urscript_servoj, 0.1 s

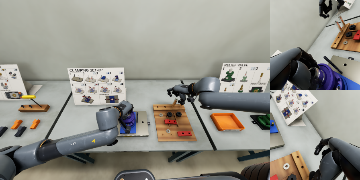R joints 90 100 -122 130 49 -21 45, 500 -282 191, 0 0 -100, 89 45 0, 28, tips 17 16 108, 27 77 109, 6 44 75, -13 40 66. L joints 24 49 -65 136 3 -70 54, 429 21 163, 16 -1 -99, -85 51 -14, 26, tips 17 -25 123, 25 -68 125, 6 -68 124, -14 -42 56. Torso joints 792. Base. Head -4 47. Camera 131 -5 688, 68 -4 -73, -6 -100 0
servoj([1.5778, 1.7479, -2.1305, 2.2731, 0.8559, -0.3657, 0.7927]) # right
rq_move(180) # right
set_thumb([0.017, 0.016, 0.108]) # right
set_index([0.027, 0.077, 0.109]) # right
set_middle([0.006, 0.044, 0.075]) # right
set_ring([-0.013, 0.040, 0.066]) # right
servoj([0.4276, 0.8484, -1.1308, 2.3670, 0.0579, -1.2213, 0.9466]) # left
rq_move(185) # left
set_thumb([0.017, -0.025, 0.123]) # left
set_index([0.025, -0.068, 0.125]) # left
set_middle([0.006, -0.068, 0.124]) # left
set_ring([-0.014, -0.042, 0.056]) # left
set_torso([0.792])
set_base([0.000, 0.000, 0.0000])
set_head([-0.0639, 0.8191])

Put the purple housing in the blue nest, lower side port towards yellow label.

servoj([1.5770, 1.7496, -2.1304, 2.2752, 0.8520, -0.3663, 0.7947]) # right
set_middle([0.006, 0.044, 0.074]) # right
set_ring([-0.013, 0.040, 0.067]) # right
servoj([0.4307, 0.8564, -1.1434, 2.3614, 0.0424, -1.2018, 0.9251]) # left
rq_move(223) # left
set_thumb([0.023, -0.063, 0.107]) # left
set_index([0.023, -0.048, 0.118]) # left
set_middle([0.006, -0.049, 0.116]) # left
set_ring([-0.013, -0.042, 0.056]) # left
set_base([0.000, 0.000, 0.0003])
set_head([-0.0652, 0.8193])
